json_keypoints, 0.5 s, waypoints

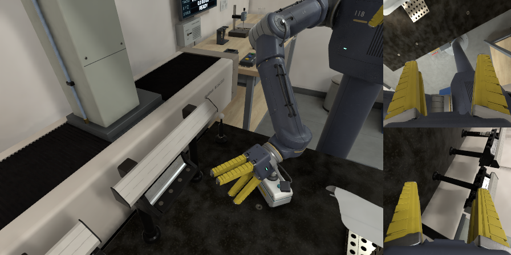R 825 69 175, 89 -14 -43, 42 -6 91, 110. L 330 157 513, 0 0 -100, 6 -100 0, 110. Camera 1079 363 698, -40 -69 -61, -84 54 -7
{"right": {"points": [717.6, 85.3, 226.3, 797.6, 72.8, 116.4, 852.3, 64.9, 234.2]}, "left": {"points": [329.8, 157.4, 633.5, 333.4, 92.4, 513.6, 326.1, 222.3, 513.4]}}

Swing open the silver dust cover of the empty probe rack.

{"right": {"points": [753.9, 63.5, 205.7, 834.1, 51.4, 95.9, 888.7, 43.5, 213.7]}, "left": {"points": [329.7, 157.6, 633.6, 333.2, 92.4, 513.7, 326.0, 222.4, 513.5]}}
